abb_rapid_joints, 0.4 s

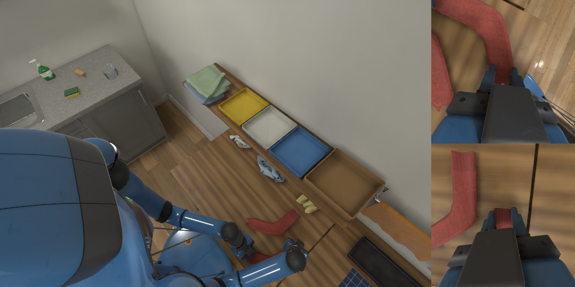R joints 20 -1 106 13 -84 -31, 500 -316 27, 41 9 -91, 21 -98 0, 36. L joints -57 5 98 10 -75 -21, 314 -218 26, 11 -49 -87, -98 -21 0, 35. Torso joints 659. Base. Camera 206 -245 1138, 28 46 -84, 77 -63 -9
T_ROB_R: MoveAbsJ [20.1,-0.5,106.2,13.1,-84.4,-31.1], vmax, fine, tool0;
T_ROB_R: g_MoveTo 35.5;
T_ROB_L: MoveAbsJ [-57.2,5.0,97.9,10.4,-74.7,-20.7], vmax, fine, tool0;
T_ROB_L: g_MoveTo 34.5;
Set_torso [658.5];
Set_base [0.0,0.0,0.0];

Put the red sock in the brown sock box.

T_ROB_R: MoveAbsJ [20.1,-0.7,104.8,13.2,-82.9,-31.4], vmax, fine, tool0;
T_ROB_L: MoveAbsJ [-57.2,4.8,96.7,10.4,-73.3,-21.1], vmax, fine, tool0;
Set_base [0.0,-0.2,0.0];
